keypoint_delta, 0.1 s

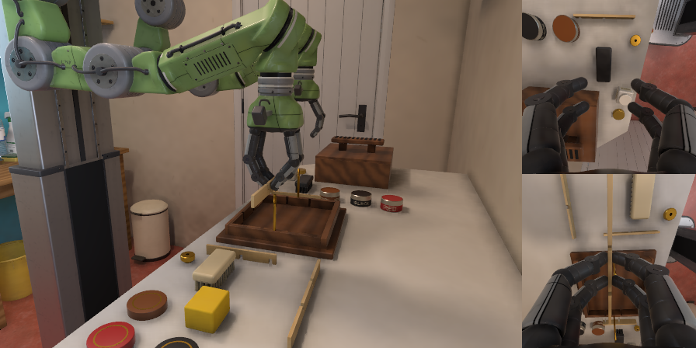R 24 180 625, 0 100 1, -95 0 32, 0, tips 19 -6 146, 18 10 146, -18 9 147, -18 -7 146. L 121 160 1071, 0 100 0, -95 0 32, 55, tips 18 36 147, 18 -36 146, -18 -36 146, -18 35 147. Base. Camera 333, 0 26 97, 100 0 0

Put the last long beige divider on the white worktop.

R496506460501500499501500499t500509496i500488494m500487494r500513494 L500500500496500501504500498t500500500i500499500m500500500r500500500 B500500500
